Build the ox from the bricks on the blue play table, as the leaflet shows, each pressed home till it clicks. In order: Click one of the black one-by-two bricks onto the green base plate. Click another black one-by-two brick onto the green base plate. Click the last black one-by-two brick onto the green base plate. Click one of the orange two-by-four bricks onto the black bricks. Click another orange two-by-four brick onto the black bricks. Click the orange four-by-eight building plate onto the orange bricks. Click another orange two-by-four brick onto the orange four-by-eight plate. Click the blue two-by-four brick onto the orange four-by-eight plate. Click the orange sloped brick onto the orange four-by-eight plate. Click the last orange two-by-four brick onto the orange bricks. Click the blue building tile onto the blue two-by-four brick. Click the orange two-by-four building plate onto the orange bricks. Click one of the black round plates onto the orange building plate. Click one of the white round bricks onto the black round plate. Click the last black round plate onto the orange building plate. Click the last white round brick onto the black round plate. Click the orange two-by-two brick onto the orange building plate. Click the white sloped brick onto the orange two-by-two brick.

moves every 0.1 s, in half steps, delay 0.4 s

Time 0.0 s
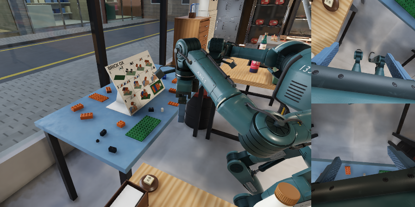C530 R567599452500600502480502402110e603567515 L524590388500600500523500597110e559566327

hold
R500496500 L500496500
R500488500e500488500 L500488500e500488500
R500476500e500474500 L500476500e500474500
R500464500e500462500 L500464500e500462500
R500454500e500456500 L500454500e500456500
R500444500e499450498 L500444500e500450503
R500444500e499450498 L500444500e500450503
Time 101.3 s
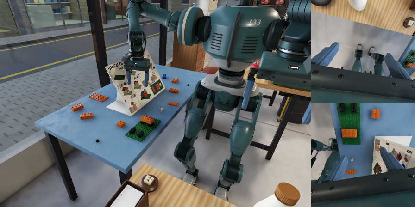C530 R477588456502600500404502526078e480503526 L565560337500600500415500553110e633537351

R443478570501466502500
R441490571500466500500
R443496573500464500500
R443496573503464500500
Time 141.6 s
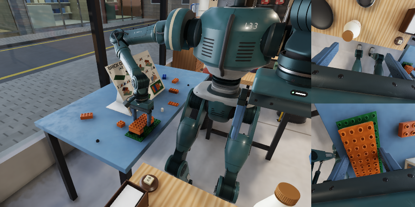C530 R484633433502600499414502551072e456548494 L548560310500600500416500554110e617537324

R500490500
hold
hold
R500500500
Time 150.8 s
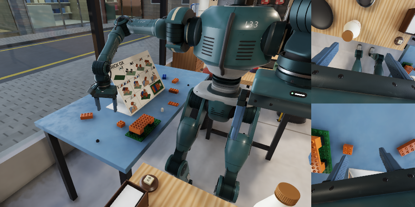C530 R437621443502600500401502511078e461534505 L548560310499600500416500554110e617537324

R421514539501474502500
R429524535500476500500
R450538527500482500500
R471548515501490502500
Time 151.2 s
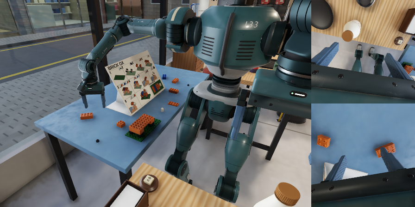C530 R420622453502600500400502492083e460534504 L548560310499600500416500554110e617536324

R487542505
R495530504
R500516503
R500506503500498500500
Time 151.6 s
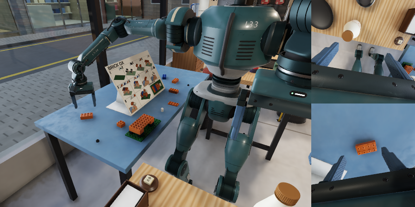C530 R407628459502600501403502477084e456535497 L548560310500600500416500554110e617536324

hold
hold
hold
hold
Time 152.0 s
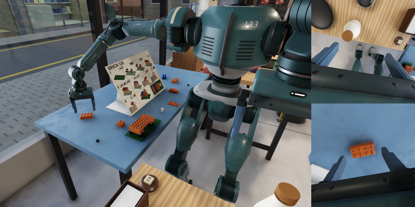C530 R406633460502600501403502477084e454536495 L548560310500600500416500554110e617536324

R502498499
hold
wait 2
R500506500500502500497
R498514501500502500492
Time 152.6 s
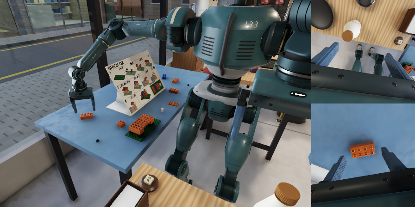C530 R406633460502600501403502476084e454536495 L548560310500600500416500554110e617536324

R500524503
R500530503498502501500
R500532503
R498528501
R498520501
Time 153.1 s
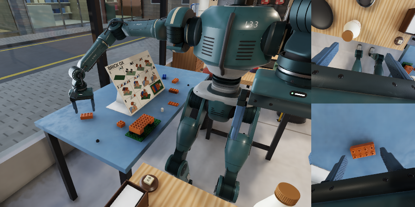C530 R406635460502600501403502477076e454537493 L548560310500600500416500554110e617536324

R501514502
R500506500
hold
hold
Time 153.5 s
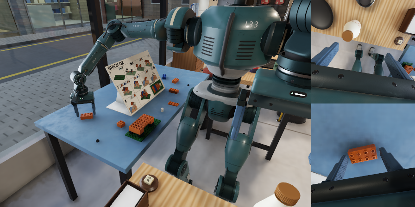C530 R405641460501600501403501477076e452538490 L548560310500600500416500554110e617536324

R500500500
R500500500500500500460
R500500500500500500460
R500500500500500500460
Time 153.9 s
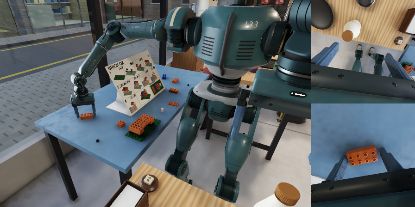C530 R405642461501600500403501478076e452539490 L548560310500600500416500554110e617536324

R500500500500500500490
R500500500500500500490
R500500500500500500490
hold
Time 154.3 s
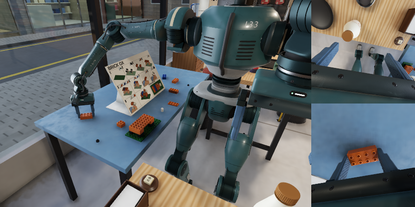C530 R405642461501600500403501478063e452539490 L548560310500600500416500554110e617536324

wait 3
R500488500
R500472500
R502448499
R503432498500500497500
R505418496500502497500
R512416493502504499500
R534432479502512499500e525494542
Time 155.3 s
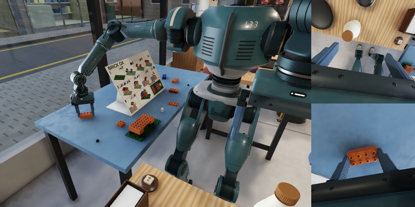C530 R405640460501600500403501478062e453538491 L548560310500600500416500554110e617536324

R554456463502520499500
R567478450502524499500
R572492446499526498500
R575498444499526498500
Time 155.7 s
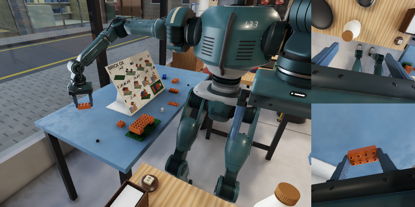C530 R408622459502600501402502480062e459534502 L548560310500600500416500554110e617537324

R574498442500526500500
R575496444500526500500
R576496448499526498500
R580498456499526498500
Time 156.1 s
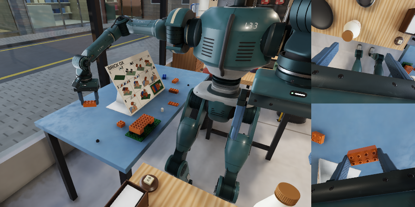C530 R422617449502600501400502497062e460533504 L548560310500600500416500554110e617537324

R580500460502526499500
R581502464502526499500
R584502468500526500500
R585502469500526500500
